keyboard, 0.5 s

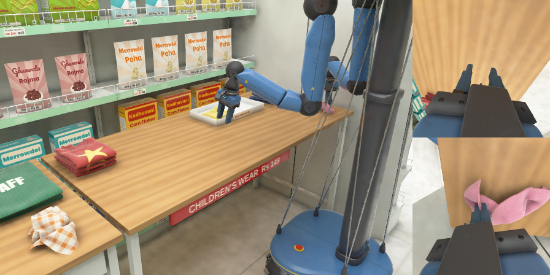R 685 596 1865, 2 100 -1, -88 2 47, 3. L 70 510 1391, -18 96 19, 66 26 -70, 40. Base. Camera 1454, -1 40 92, 100 1 0

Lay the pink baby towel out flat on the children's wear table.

R> a11 r30 w4 i1 e1 j2 x3 L> d7 r5 w14 i2
